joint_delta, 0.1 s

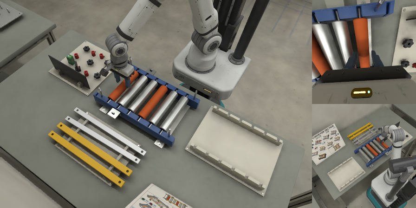R joints 29 17 118 1 45 -30, 446 -210 896, 0 1 -100, 2 -100 -1, 45. Torso joints 416. Base. Camera 911 269 1722, -46 -29 -84, -56 83 2

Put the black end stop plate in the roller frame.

R514486458499555540500 B500500500
